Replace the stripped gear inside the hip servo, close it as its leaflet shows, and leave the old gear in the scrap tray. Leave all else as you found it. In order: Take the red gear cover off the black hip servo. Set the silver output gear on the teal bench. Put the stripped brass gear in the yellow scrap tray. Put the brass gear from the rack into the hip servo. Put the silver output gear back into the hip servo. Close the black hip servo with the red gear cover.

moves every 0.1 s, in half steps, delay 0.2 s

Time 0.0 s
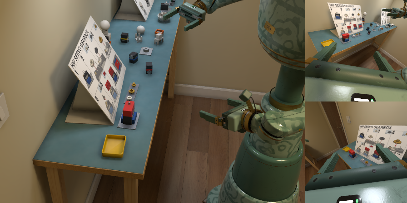C537 R527669615427514433432495573110e632631648 L553681490442529576580503560110e653642464

hold
B502502498
B507506493
B514513486
B521519479
B527524474
B532527470
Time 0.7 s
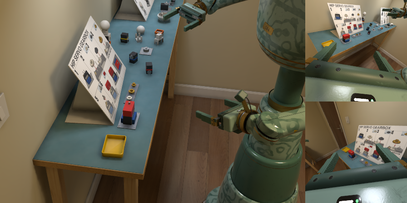C537 R526669614425514436435495576110e632631642 L548681487444529578582503557110e646642457

B534529467
B535530466
B534529467
B532527470
B527524474
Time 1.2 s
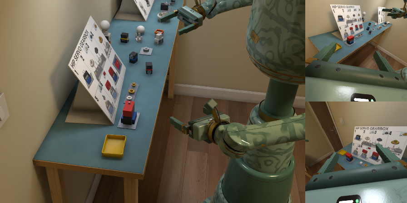C537 R521669607418514445444495583110e630631622 L527681479454529584588503547110e621642438

B521519479
B514513486
B507506493
hold
hold
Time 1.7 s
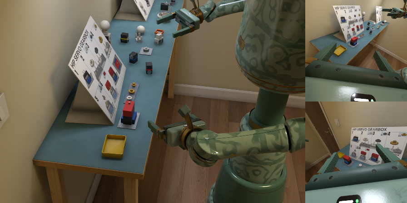C537 R517669603414514451449495586110e627631612 L515681475460529587591503541110e607642428

hold
hold
hold
R500498500
L502504501e498502490
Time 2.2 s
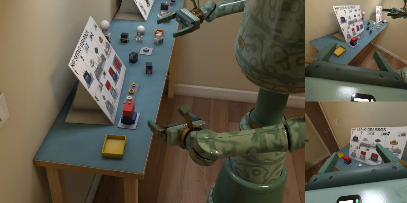C537 R517669603414514451449495586110e627631612 L516681475460529587591503541110e607642428

L502510501e497504483
Re506510505 L500514500e497510483
Re508512506 L498518499e498514486
Re509514509 L500522500e498518486
Re509516509 L502526501e498520486
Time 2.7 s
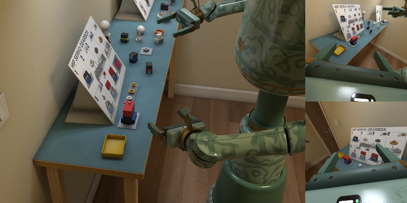C537 R518669603414514451449495586110e629632613 L516684475459529587591503541110e606644425

Re511518510 L500528500e497526488
Re512520512 L500532500e499530488
Re511520514 L501536498e499532488
Re511522514 L503538499e498534490
Re511522514 L500540500e498536490
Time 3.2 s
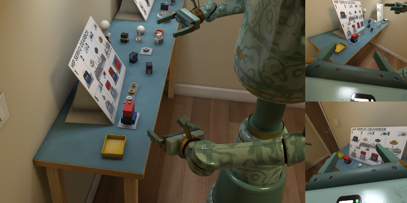C537 R518669603414514451450495586110e631637616 L516692475459529587591503541110e606651422

Re511522514 L500542500e495538491
Re510522516 L500544500e495538491
R501498498e510522516 L500546500e497540492
Re510522516 L500546500e497540492
Re508522515 L500546500e496540494
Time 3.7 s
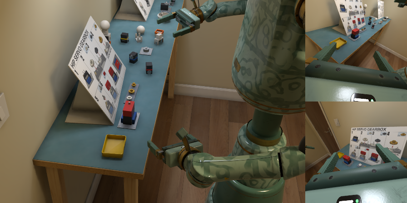C537 R518669603414514451450495586110e634643620 L516704475459529587591503541110e605661420

Re507522514 L500546500e496540494
Re506520516 L500544500e496540494
Re506520516 L500542500e497538492
R502500501e505520513 L500542500e497538492
Re505520513 L500540500e497538492
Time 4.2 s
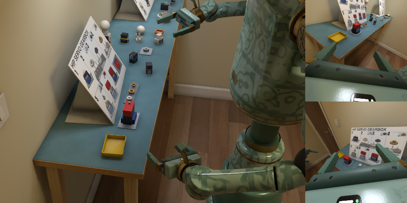C537 R518669603414514451450495586110e636648625 L516716475459529587591503541110e604671418

R500500500e504518515 L501536498e500538491
Re502518514 L501534498e501538489
Re503518512 L502532501e499534488
Re503514508 L502528501e497528492
R500500500e502512505 L500522500e496522494
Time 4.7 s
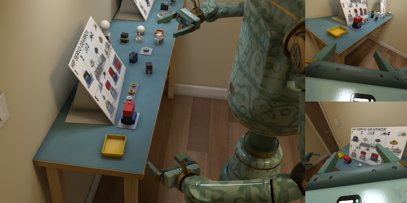C537 R518669603414514451450495586110e637652628 L516726475459529587591503541110e604681415

Re500510504 L500520500e495518496
R500502500 L500516500e497514496
L500512500e497508496
Le498504495
hold
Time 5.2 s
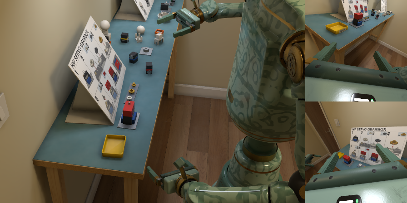C537 R518669603414514451450495586110e637655630 L516731475459529587591503541110e603685414

hold
hold
R494508490501504494474
R485516480501506489500
R482520474502508487500
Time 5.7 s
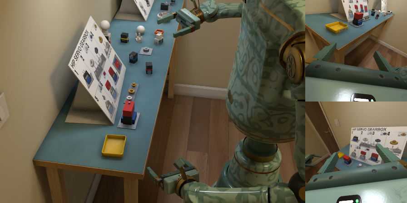C537 R517670603414515451450495587101e636654631 L516731475459529587591503541110e603685413

R483518476502508487500
R484516477502506487500
R483512474500506491500
R481518471501508489500e432448545
R476528462502512481500e410462539
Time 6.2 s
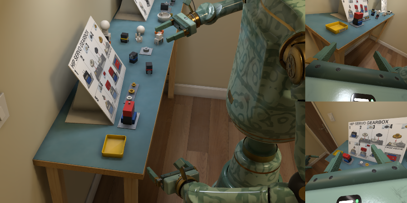C537 R512674596413525457455499590084e625639644 L516731475459529587591503541110e603685413

R470542455504516473500e392476535
R473538459505514476500e398486524
R479524470503510484500e421492513
R487518476502506487500e432488508
R488514479501506489500e437490503
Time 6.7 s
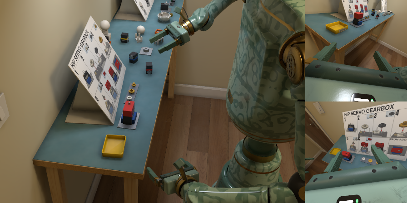C537 R505682586415540467466504594084e602634651 L516731475459529587591503541110e603685413

R486514482502508490500e449502500
R484514483503508488500
R480522473503510484500
R471532458501514479500e474626457
R465538443501514474500e454642434
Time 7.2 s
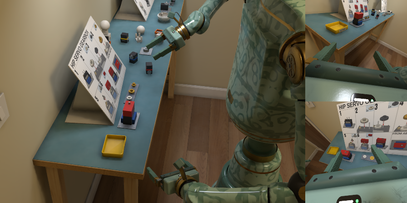C537 R501687581417550475474505596084e591640649 L516731475459529587591503541110e603685413

R462542435503516470500e433630417
R460544435504518469500e419608404
R460544435505518467500e415590395
R462542435505518467500
R461542437506520469500
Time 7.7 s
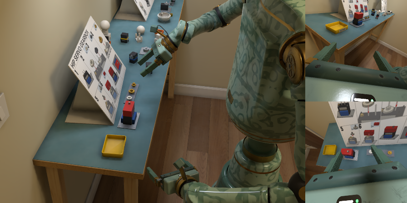C537 R491698565431571488490507599084e574672627 L516731475459529587591503541110e603685413

R462544440506520469500
R467546444504520469500
R476546453504518473500
R486546469504514478500
R495542487502512481500
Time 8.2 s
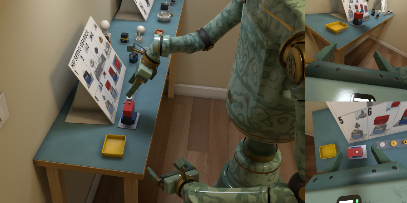C537 R482710549452588502509503600084e556681600 L516731475459529587591503542110e603685413

R499532497502508487500
R502520501501504494500
R502508501499502497500
R502502501
hold
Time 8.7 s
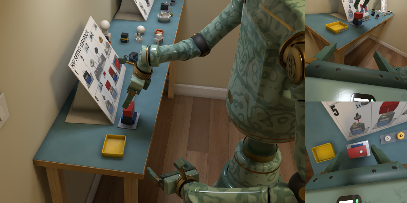C537 R482718547462592506515500599084e553682594 L516731475459529587591503541110e603685413

hold
R503514499501500498500
R505530498
R505538498
R504536500
R502532501
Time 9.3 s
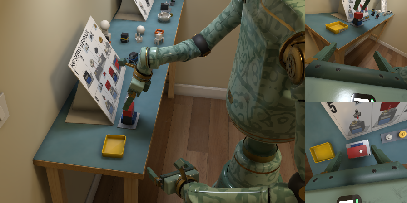C537 R482722547463593506516500599084e554682594 L516731475459529587591503541110e603685413

R500526500
R500514500
R502504501
hold
hold
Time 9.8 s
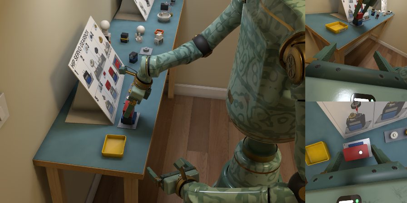C537 R483729547463593506516500599084e555683594 L516731475459529587591503541110e603685413

R500498500500500500460
R500498500500500500460
R501500498500500500460
R500500500500500500490
R500498500498500499490
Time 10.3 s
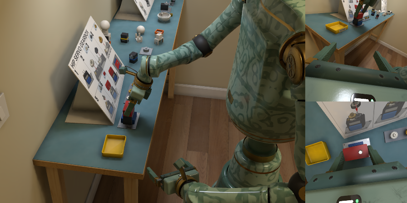C537 R483729547463593506516500599063e555683594 L516731475459529587591503541110e603685413

R500486500500500500490
R500474500
R500462500e498500495
R502464501
R500464500
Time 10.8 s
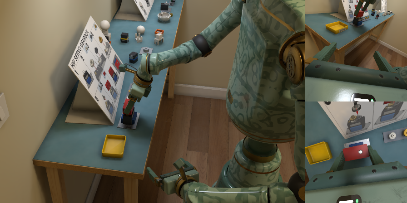C537 R483724547463593506515500599063e555683594 L516731475459529587591503541110e603685413

R501464503
R508458511
R518460522
R537488544
R554520563
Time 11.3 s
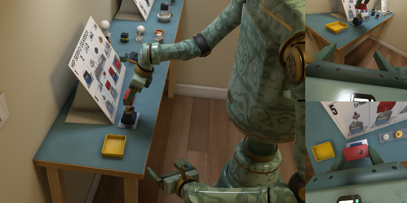C537 R484714549463593506515500599063e555682595 L516731475459529587591503541110e603685413

R564538575
R563544572e572498572
R549560556e562498552
R532572535
R514572518
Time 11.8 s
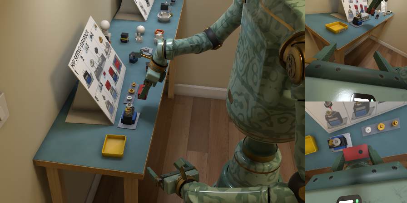C537 R499724566463593506516500599063e571682612 L516731475459529587591503541110e603685413

R505560504
R502544501
R500528500
R501520498
R501516498
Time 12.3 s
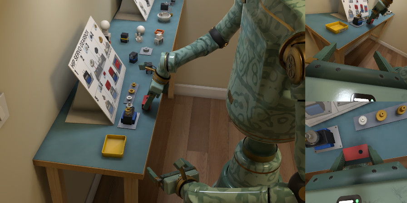C537 R500738568463593506516500599063e574683614 L516731475459529587591503541110e603685413

R500510500
hold
hold
hold
R500500500498500499519
hold
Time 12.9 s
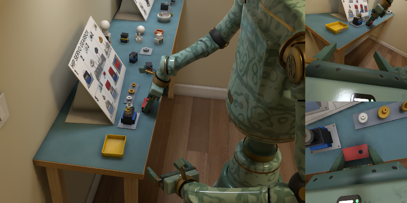C537 R500740568463593506516500599063e575683613 L516731475459529587591503541110e603685413

R500500500500500500500
hold
R501490498
R501472498
R498456499500496500500
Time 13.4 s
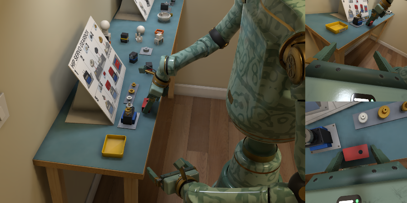C537 R500740568463593506516500599082e574683613 L516731475459529587591503541110e603685413

R494448495500486500500
R484446483500476500500e480490506
R467450467499470502500
R455452454499466502500
R452454451501464503500
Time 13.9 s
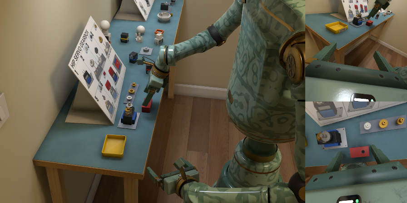C537 R497727565462592500500501600082e570681615 L516731475459529587591503541110e603685413

R454454452501464503500
R454454452499464502500
R462464460499468502500
R473482469499472502500
R483498481499480502500
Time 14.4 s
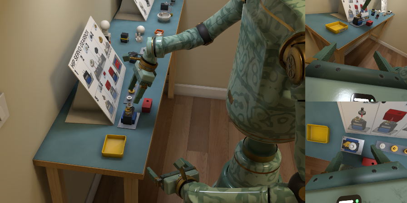C537 R485716552463592488469500595082e556677609 L516731475459529587591503541110e603685413

R493508492499486502500
R499510497499492502500
hold
hold
R500498500500500500500
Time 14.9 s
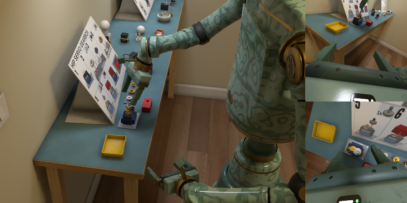C537 R482717549463591483458500591082e554676608 L516731475459529587591503541110e603685413

hold
R500506500500500500460
R502518501498500499460
R504524502498500499460
R502524501500500500480
R502522501
R500520500e509508491
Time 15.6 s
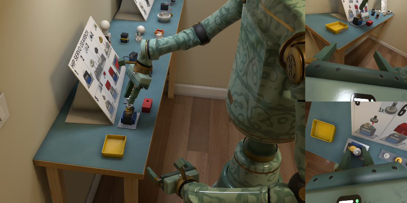C537 R483721550464592482458501591024e555677608 L516731475459529587591503541110e603685413

R500514500
hold
hold
R502500501
hold
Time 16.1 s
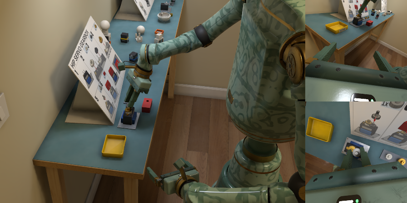C537 R483725550464591483458501591024e557678607 L516731475459529587591503541110e603685413

hold
R500500500500500500476
hold
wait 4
R500496500
R500486500
